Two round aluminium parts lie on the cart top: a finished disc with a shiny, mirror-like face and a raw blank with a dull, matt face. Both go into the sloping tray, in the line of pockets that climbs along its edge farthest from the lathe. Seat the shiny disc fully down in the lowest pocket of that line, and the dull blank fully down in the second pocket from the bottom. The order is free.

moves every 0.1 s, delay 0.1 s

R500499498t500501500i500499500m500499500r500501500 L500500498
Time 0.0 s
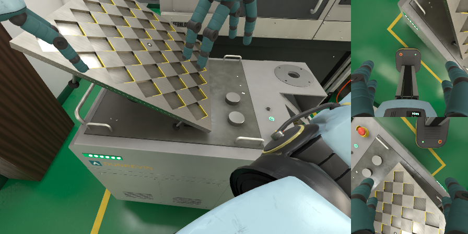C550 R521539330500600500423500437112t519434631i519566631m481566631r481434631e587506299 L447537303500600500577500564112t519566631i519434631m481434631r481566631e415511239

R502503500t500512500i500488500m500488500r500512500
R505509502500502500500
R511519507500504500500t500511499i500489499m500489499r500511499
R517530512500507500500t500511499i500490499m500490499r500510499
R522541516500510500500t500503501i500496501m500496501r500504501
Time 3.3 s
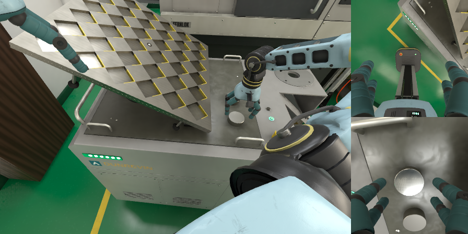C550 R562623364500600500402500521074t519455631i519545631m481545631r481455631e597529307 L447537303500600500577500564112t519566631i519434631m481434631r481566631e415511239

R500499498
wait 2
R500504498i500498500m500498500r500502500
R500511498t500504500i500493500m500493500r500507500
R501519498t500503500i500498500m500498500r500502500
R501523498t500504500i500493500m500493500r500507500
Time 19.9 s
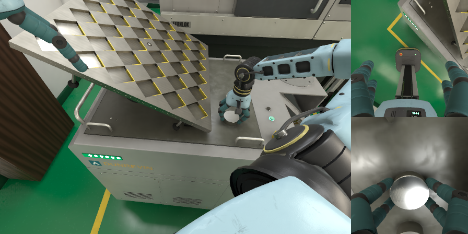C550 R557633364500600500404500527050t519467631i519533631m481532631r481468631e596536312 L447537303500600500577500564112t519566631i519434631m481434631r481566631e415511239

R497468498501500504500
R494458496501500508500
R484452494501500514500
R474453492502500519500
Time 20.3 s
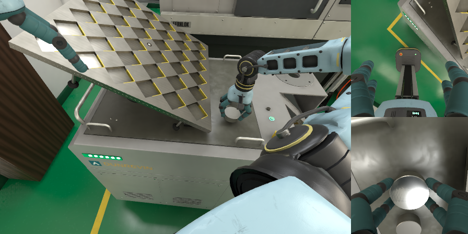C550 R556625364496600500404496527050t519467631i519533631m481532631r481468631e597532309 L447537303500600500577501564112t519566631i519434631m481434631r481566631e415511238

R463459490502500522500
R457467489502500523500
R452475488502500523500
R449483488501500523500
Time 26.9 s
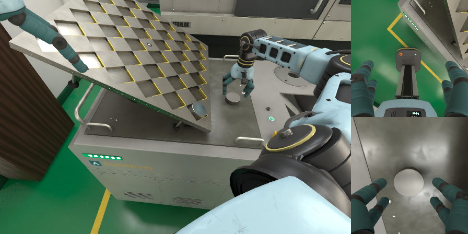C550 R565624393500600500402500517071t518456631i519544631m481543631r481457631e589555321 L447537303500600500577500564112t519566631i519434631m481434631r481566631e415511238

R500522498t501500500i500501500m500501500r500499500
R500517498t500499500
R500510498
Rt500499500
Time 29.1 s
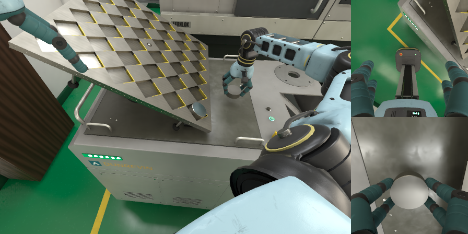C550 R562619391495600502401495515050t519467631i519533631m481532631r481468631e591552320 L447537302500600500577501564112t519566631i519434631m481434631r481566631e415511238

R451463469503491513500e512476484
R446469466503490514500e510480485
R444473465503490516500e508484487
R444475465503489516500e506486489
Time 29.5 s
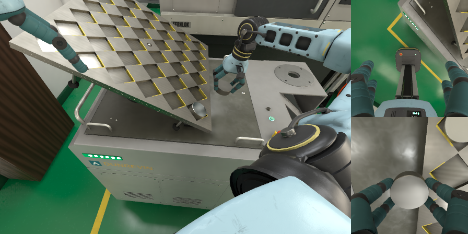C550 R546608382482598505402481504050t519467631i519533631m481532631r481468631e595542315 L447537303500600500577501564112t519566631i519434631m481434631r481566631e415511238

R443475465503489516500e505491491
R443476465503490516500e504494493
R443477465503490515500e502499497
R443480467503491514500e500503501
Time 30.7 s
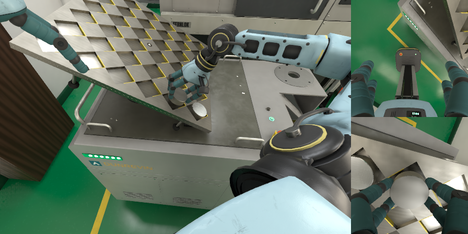C550 R503598360451587505414453482050t519467631i519533631m481532631r481468631e595544316 L447538303500600500577501564112t519566631i519434631m481434631r481566631e415511238

hold
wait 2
R499500499
R498501499
R497503499
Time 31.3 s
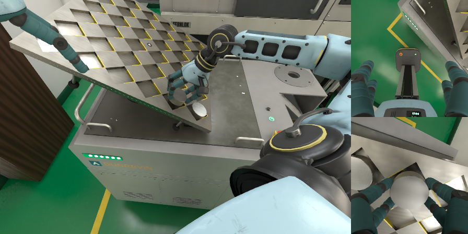C550 R503598360451587505414452482050t519467631i519533631m481532631r481468631e594545316 L447538303500600500577500564112t519566631i519434631m481434631r481566631e415511239

R496504499
R496505498
R496505498
R497505498
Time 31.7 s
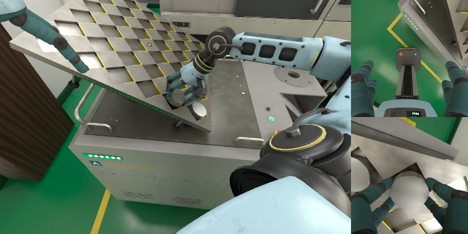C550 R502600360451587505414452482050t519467631i519533631m481532631r481468631e594546317 L447538303500600500577500564112t519566631i519434631m481434631r481566631e415511239

R497505499
R497505499
R497504499
hold
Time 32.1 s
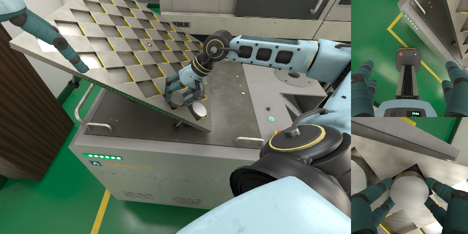C550 R500602360451587505414452482050t519467631i519533631m481532631r481468631e593547318 L447538303500600500577500564112t519566631i519434631m481434631r481566631e415511239

R499501498
R500498498
hold
hold
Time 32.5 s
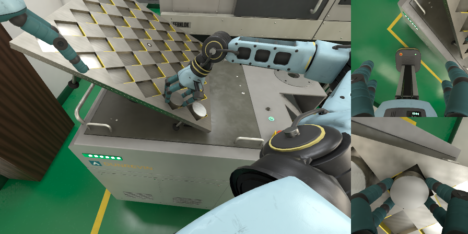C550 R500603360451587505414453481050t519467631i519533631m481532631r481468631e593548318 L447538303499600500577500564112t519566631i519434631m481434631r481566631e415511239

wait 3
R500499498t500505500i500492499m500492499r500508499
Rt500501500i500499500m500501500r500500499
Rt500498500i500502500m500502500r500498500
Rt500496500i500504500m500504500r500496500
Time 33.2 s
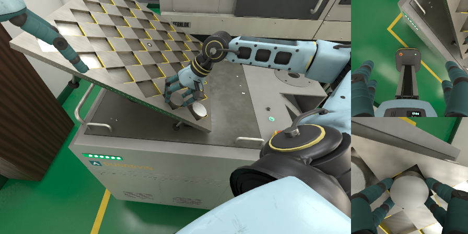C550 R500603360451587505414452482051t519466631i519533631m481533631r481467631e593548318 L447538303500600500577500564112t519566631i519434631m481434631r481566631e415511239

R500499499t500491500i500509500m500509500r500491500
Rt500491500i500508500r500491500
Rt500493500i500505500m500506500r500495500
Rt500499500
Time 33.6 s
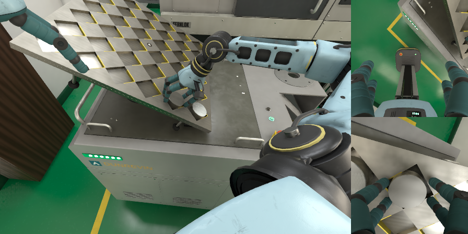C550 R500603360451587505414452482066t519458631i519540631m481540631r481460631e593548318 L447538303500600500577500564112t519566631i519434631m481434631r481566631e415511239

R502496498t500490500i500512500m500512500r500489500
R505490498m500512500r500488500
R511480496
R519468493
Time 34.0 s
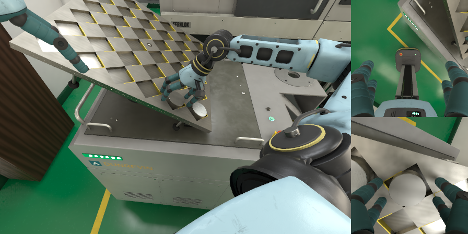C550 R501601360451587505414452482087t519448631i519551632m481551631r481449631e593547318 L447538303500600500577501564112t519566631i519434631m481434631r481566631e415511239

R525461487
R530458480
R531462475
R529468472
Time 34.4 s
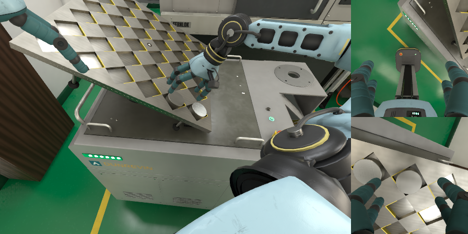C550 R509589356451587505414452482091t519446631i519553631m481553631r481446631e598538310 L447538303500600500577501564112t519566631i519434631m481434631r481566631e415511239

R523477474
R517484479
R511490486
hold
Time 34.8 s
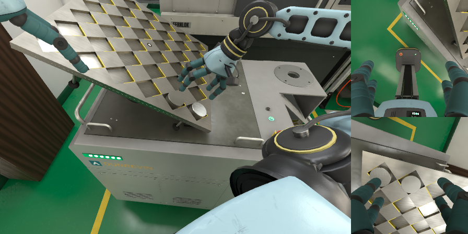C550 R517582349451587506414452481091t519446631i519553631m481553631r481446631e602529298 L447538303500600500577500564112t519566631i519434631m481434631r481566631e415511239

R502497496
hold
hold
hold
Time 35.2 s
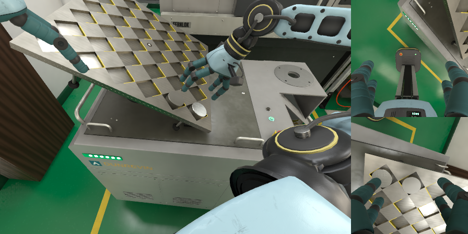C550 R518581348451587505414452482091t519446631i519553631m481553631r481446631e603528295 L447538303500600500577501564112t519566631i519434631m481434631r481566631e415511239

hold
hold
hold
hold
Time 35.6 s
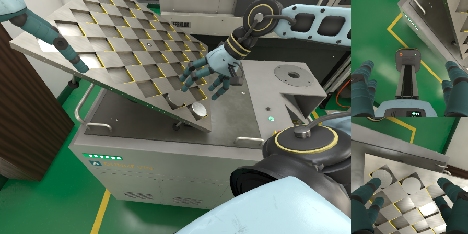C550 R518581348451587505414452481091t519446631i519553631m481553631r481446631e603528295 L447538303500600500577500564112t519566631i519434631m481434631r481566631e415511239

hold
hold
hold
hold
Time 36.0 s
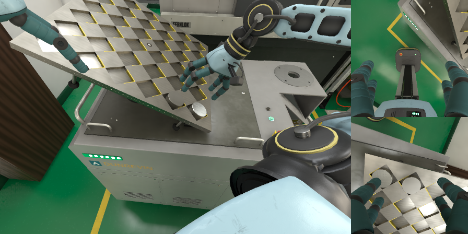C550 R518581348451587505414452482091t519446631i519553631m481553631r481446631e603528295 L447538303500600500577500564112t519566631i519434631m481434631r481566631e415511239

done
